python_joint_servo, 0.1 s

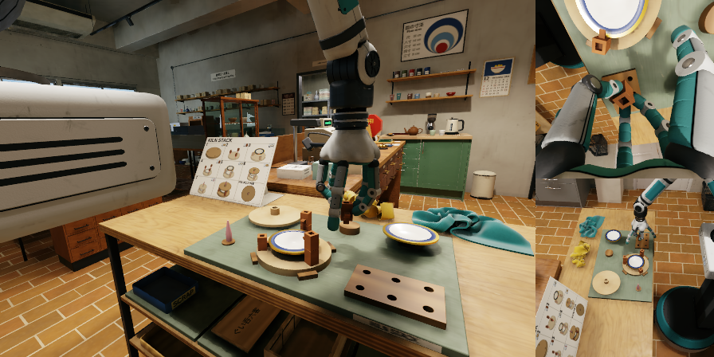R joints 19 32 116 0 32 50, 504 -153 159, 0 0 -100, 36 -93 0, 19, tips 0 -18 146, 89 -29 145, 9 14 146, -10 14 146, -96 -31 142. Torso joints 849. Base. Camera 40 -279 325, 81 54 -22, 55 -84 -4
arm.servo_j([0.333, 0.564, 2.019, 0.002, 0.560, 0.867])
arm.gripper.move(0.019)
arm.move_thumb(0.000, -0.018, 0.146)
arm.move_index(0.089, -0.029, 0.145)
arm.move_middle(0.009, 0.014, 0.146)
arm.move_ring(-0.010, 0.014, 0.146)
arm.move_little(-0.096, -0.031, 0.142)
torso.move(0.849)
base.move(0.000, 0.000, 0.000)

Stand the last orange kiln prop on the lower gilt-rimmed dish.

arm.servo_j([0.297, 0.550, 2.044, 0.000, 0.550, 0.738])
arm.gripper.move(0.005)
arm.move_thumb(0.000, -0.003, 0.138)
arm.move_middle(0.003, 0.000, 0.138)
arm.move_ring(-0.006, 0.005, 0.140)
arm.move_little(-0.091, -0.029, 0.145)
